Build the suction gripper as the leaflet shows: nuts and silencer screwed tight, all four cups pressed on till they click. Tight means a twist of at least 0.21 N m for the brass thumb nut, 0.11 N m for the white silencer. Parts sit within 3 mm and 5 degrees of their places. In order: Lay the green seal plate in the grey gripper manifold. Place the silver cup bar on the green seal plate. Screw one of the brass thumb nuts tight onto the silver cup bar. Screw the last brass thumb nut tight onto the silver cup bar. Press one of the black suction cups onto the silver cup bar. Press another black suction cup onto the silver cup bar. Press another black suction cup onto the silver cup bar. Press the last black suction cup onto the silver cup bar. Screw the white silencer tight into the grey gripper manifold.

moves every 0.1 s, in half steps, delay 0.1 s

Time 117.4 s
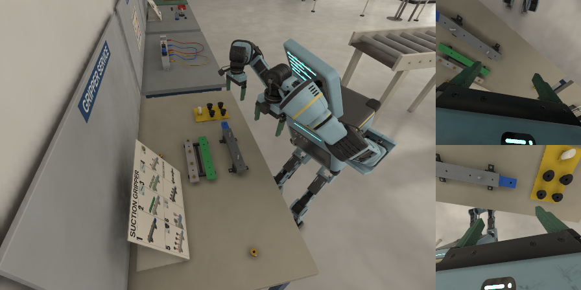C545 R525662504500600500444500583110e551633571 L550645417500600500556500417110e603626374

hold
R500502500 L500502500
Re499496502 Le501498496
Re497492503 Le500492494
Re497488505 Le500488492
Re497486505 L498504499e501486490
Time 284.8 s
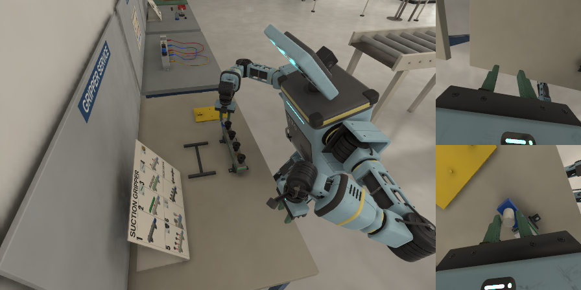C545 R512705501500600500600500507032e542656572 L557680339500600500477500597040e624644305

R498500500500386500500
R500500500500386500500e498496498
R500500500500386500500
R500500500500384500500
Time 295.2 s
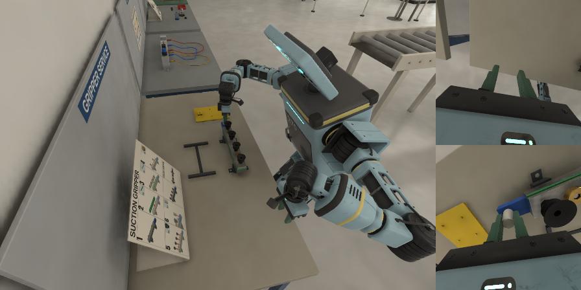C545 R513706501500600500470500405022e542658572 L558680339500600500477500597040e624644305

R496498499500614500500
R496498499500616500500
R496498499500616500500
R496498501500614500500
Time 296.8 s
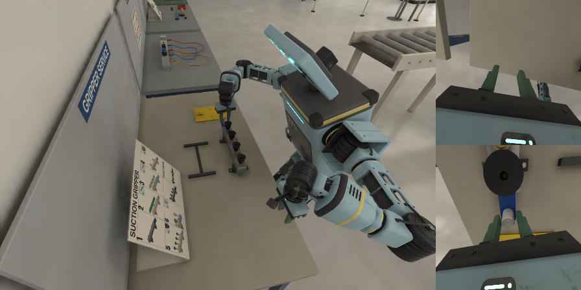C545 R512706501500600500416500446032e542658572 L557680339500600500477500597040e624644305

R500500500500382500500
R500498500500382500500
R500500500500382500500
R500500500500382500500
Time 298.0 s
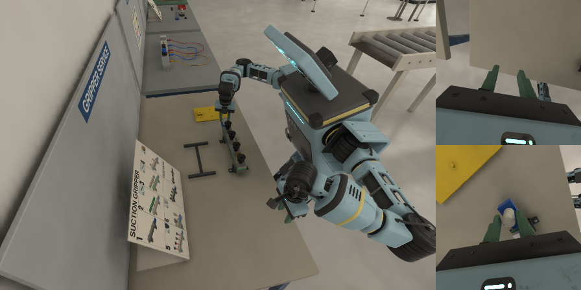C545 R512706501500600500600500505032e542656572 L557680339500600500477500597040e624644305

R500500500500390500468
R500500500500430498500
hold
R498500500500496500500
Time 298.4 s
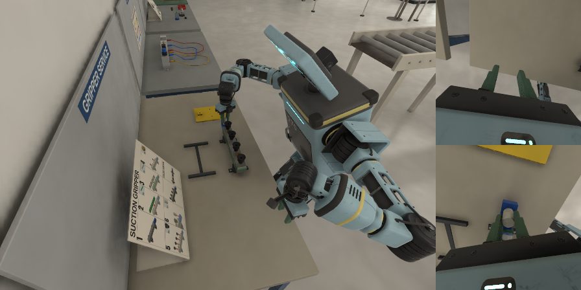C545 R512706502500600500577500564022e542656572 L558680339500600500477500597040e624644305

hold
hold
R498500500500544500500
R498500500500588500500e498496498
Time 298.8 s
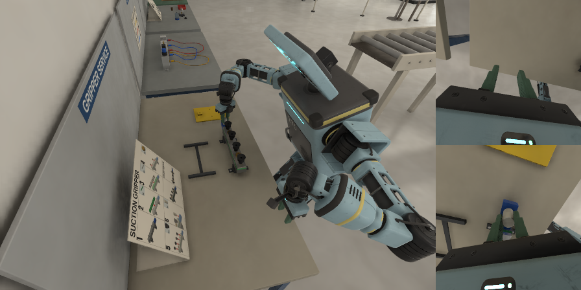C545 R512706502500600500583500555022e542656572 L558680339500600500477500597040e624644305

R498500500500608500500
R498500500500608500500
R498500500500608500500
R498500500500608500500
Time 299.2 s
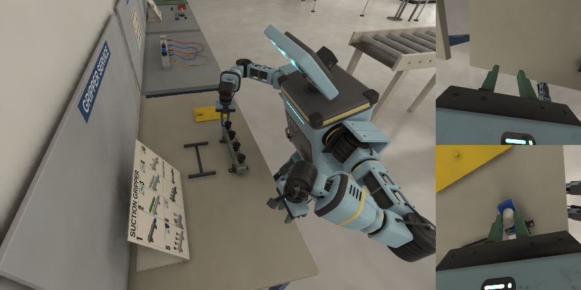C545 R512706502500600500595500470022e542656572 L558680339500600500477500597040e624644305

R498500500500608502500e500498500
R498500500500606502500
R498500500500608500500
R498500500500602502500
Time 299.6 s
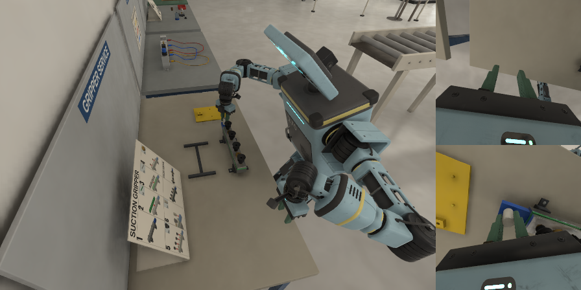C545 R512706502501600500555500416022e542657572 L557680339500600500477500597040e624644305

R498500500500578502500
R498500500500550500500
R498500500500536500500e498496498
R498500500500532502500
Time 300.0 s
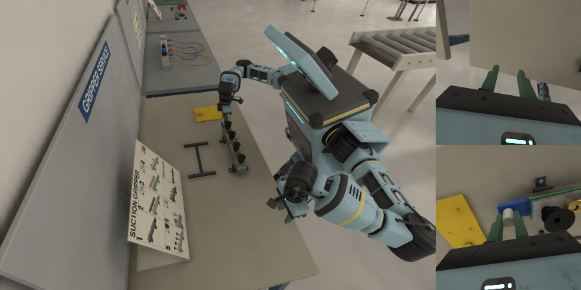C545 R512706501500600500511500401022e542657572 L558679339500600500477500597040e624644305

R498500500500524502500
R498500500500516500500
R498500500500512500500
R500500500500498500500
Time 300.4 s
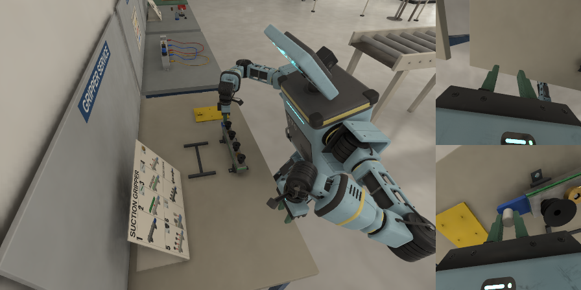C545 R512706501500600500500500400022e542657572 L558680339500600500477500597040e624644305

hold
hold
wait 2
R500500500500498500515
R500500500500498500514
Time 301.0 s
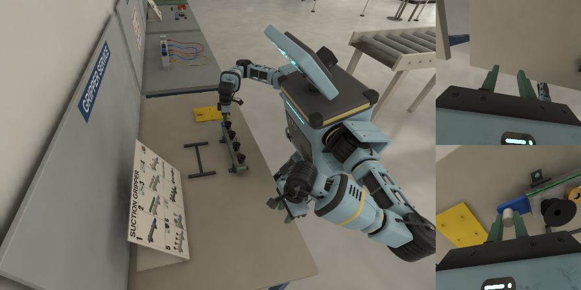C545 R512706501500600500502500400022e542657572 L557680339500600500477500597040e624644305

hold
hold
R500494500
R500472500
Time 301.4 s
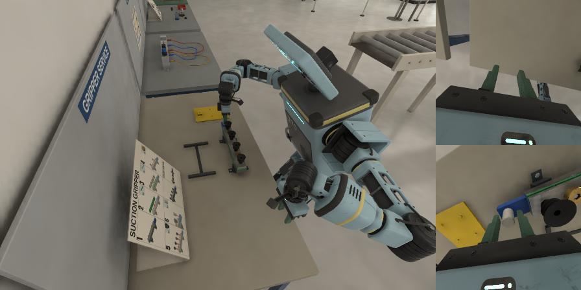C545 R512706502500600500503500400036e542657572 L557680339500600500477500597040e624644305

R501448504
R505434524
R510430547500500500540
R514434568500500500540
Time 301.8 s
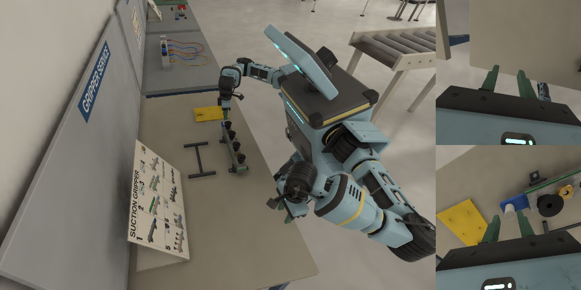C545 R514692506500600500503500400042e545652575 L557680338500600500477500597040e624644305

R517440583500500500538
R519448584
R516454577
R513462562
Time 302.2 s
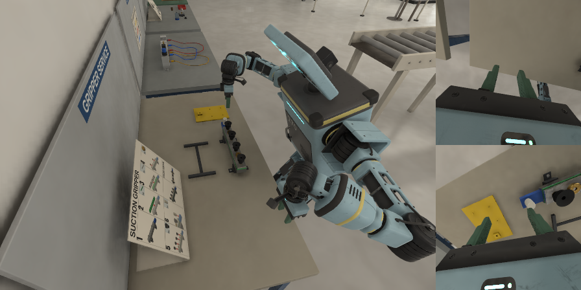C545 R517682522500600500503500400080e559647585 L557680339500600500477500597040e624644305

R508472547
R505486526
hold
hold
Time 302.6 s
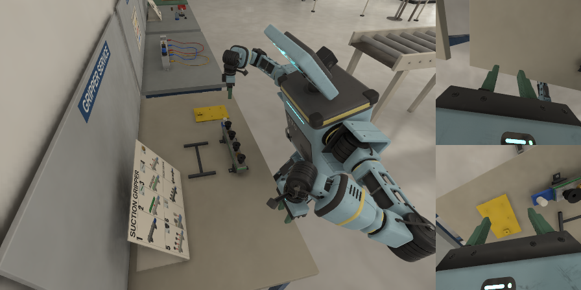C545 R519677530500600500503500400080e564646588 L557680339500600500477500597040e624644305

hold
hold
hold
R500502500
hold
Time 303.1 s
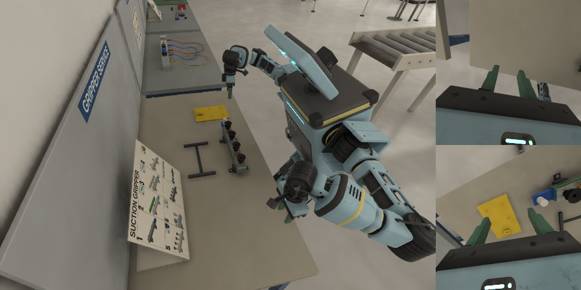C545 R519677530500600500503500400080e564646588 L557680339500600500477500597040e624644305

hold
hold
hold
hold
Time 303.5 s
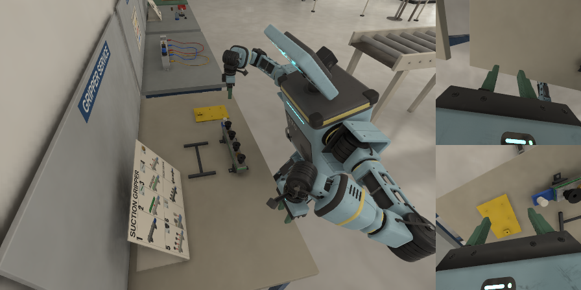C545 R519677530500600500503500400080e564646588 L557680339500600500477500597040e624644305

hold
hold
hold
hold
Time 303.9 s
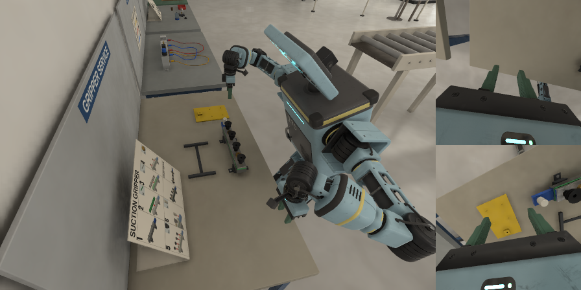C545 R519677530500600500503500400080e564646588 L557680339500600500477500597040e624644305

done
